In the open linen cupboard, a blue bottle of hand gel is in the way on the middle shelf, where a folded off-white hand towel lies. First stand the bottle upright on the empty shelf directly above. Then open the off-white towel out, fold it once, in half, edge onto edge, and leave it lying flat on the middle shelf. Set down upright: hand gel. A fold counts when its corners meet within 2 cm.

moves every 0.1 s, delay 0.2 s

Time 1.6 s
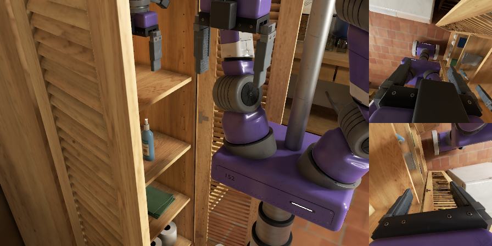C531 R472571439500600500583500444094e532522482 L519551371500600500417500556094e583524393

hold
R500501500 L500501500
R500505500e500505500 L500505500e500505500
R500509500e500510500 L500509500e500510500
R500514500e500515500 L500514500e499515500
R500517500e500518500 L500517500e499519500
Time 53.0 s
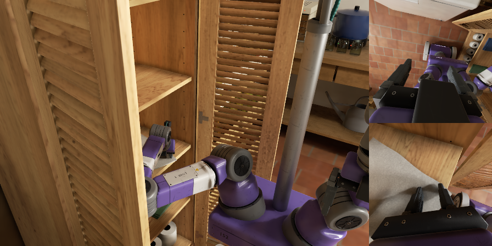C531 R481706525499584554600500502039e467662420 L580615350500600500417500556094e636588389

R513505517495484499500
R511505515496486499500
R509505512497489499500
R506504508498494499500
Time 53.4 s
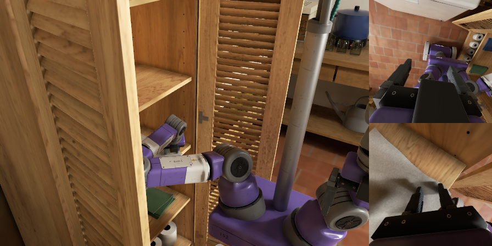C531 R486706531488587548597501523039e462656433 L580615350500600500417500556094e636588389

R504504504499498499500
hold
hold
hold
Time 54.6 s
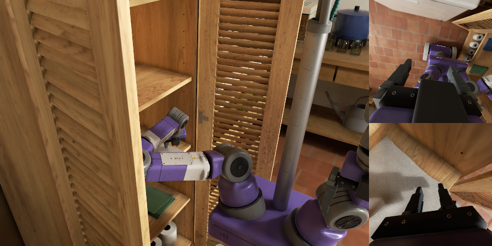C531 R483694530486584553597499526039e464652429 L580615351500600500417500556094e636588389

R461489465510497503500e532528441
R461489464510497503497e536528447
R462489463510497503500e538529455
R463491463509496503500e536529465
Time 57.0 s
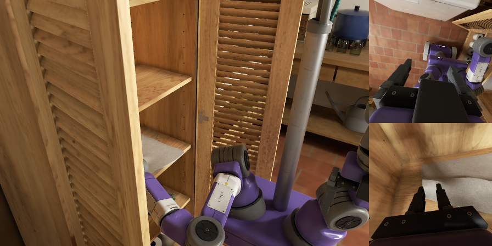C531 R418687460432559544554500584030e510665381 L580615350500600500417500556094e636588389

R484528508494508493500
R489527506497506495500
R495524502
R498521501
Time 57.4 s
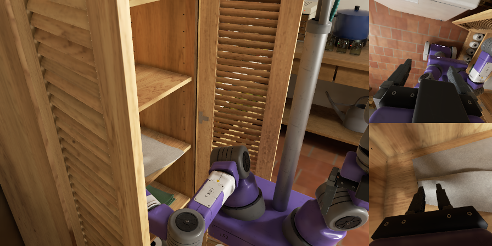C531 R412698463444568546563500577030e501665385 L580615351500600500417500556094e636589389

R500512500
R500505500499500500500
R500503500
hold
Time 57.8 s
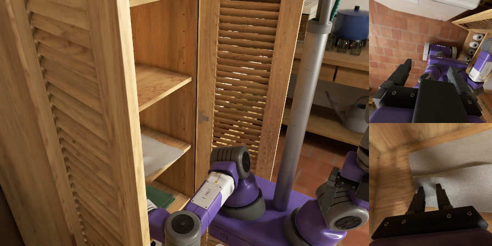C531 R411704463445569547565500576030e499668386 L580615350500600500417500556094e636588389

hold
hold
hold
hold
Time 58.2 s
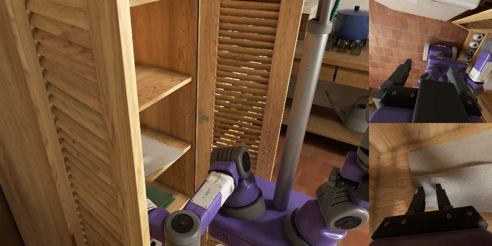C531 R411704463445569546565500576030e499667386 L580615350500600500417500556094e636588389

hold
hold
hold
R503502496500498499500
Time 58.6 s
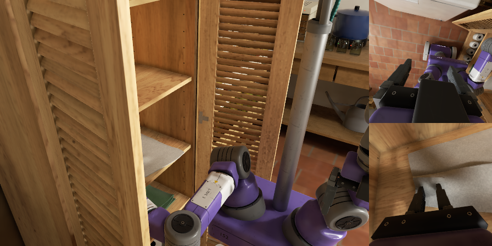C531 R411704463445569546565500576030e499667386 L580615350500600500417500556094e636588389

R509502488499495498500
R515502481499493497500
R518502477498492497500
R519502476498491496500
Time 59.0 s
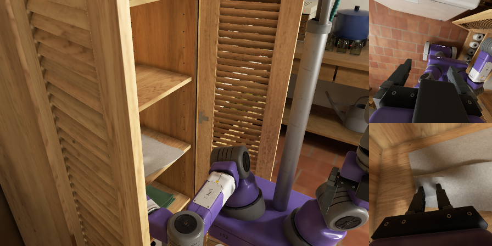C531 R413704460444570543561500579030e501667385 L580615351500600500417500556094e636588389

R520502475498491496500
R520502475498491496500
R520502475498491496500
R518501477498491497500
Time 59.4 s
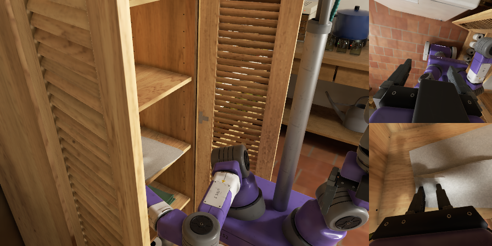C531 R422704449441574533549500587030e513662380 L580615351500600500417500556094e636588389

R516501480499492497500
R511501486499495497500
hold
hold
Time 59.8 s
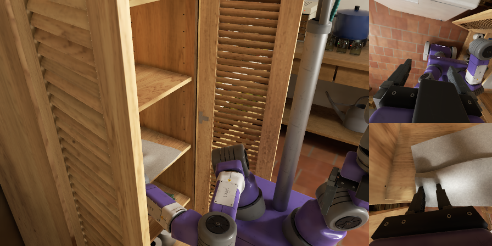C531 R429705441441576526540500592030e520660378 L580615351500600500417500556094e636588389

hold
hold
R499490500500500501500
R497479501501499503505
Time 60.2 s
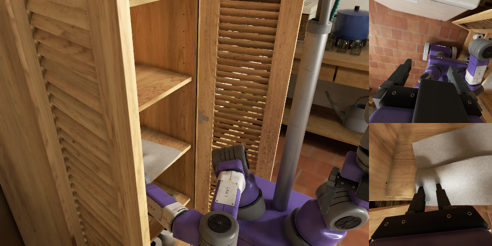C531 R429705441442577525540500592030e521659378 L580615350500600500417500556094e636588389

R487474505502499504500
R476476510502500504507e480494506
R464486514501500504500e468498510
R457496517501499504504e463503512
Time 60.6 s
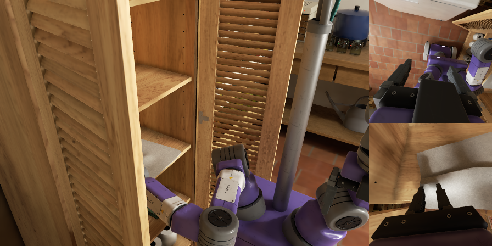C531 R425696442438574526539500592030e520655378 L580615350500600500417500556094e636588389

R455500519502499504500e460507516
R456501519502499504500e462507518
R459504517501499504500e468507517
R465507515501499504500e473509516
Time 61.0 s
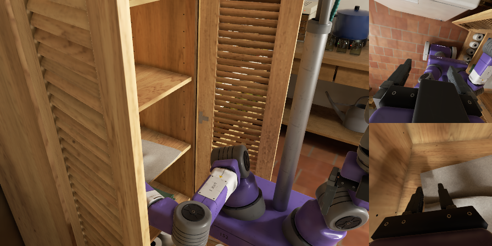C531 R404694451434569528538500593038e500657386 L580615350500600500417500556094e636589389

R477513510e482512511
R488520505
R495522502
R499519500
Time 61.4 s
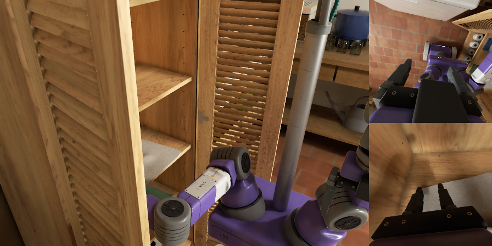C531 R394698455431567528537500593038e492660391 L580615351500600500417500556094e636589389

R500511500
R500504500
hold
hold
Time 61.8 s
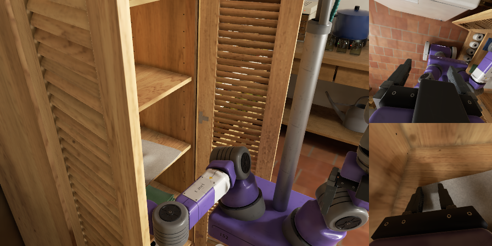C531 R393704455431567528537500593038e491664391 L580615351500600500417500556094e636589389

R500501500
R500502500
hold
R500502500
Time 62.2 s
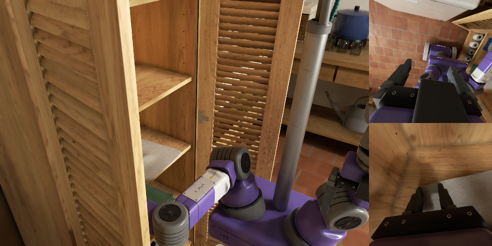C531 R393705455431567528537500593038e491664391 L580615351500600500417500556094e636589389

hold
hold
R499502501500501500500
R491502507500504500500
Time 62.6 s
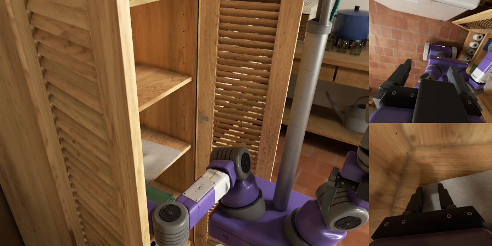C531 R393705455431567528537500593038e491664391 L580615350500600500417500556094e636589389

R483502514501507501500
R477502520501509501500
R475502522501510501500
R474502524501510502500
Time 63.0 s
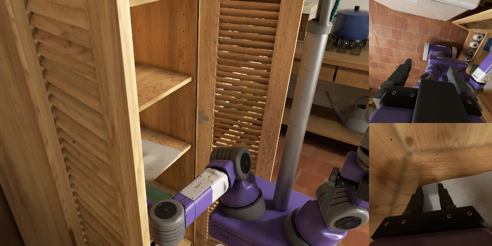C531 R387705460433566535545500589038e486664395 L580615350500600500417500556094e636589389

R475502524501509502500
R477502525501509501500
R478501526501509501500
R480501525501507502500
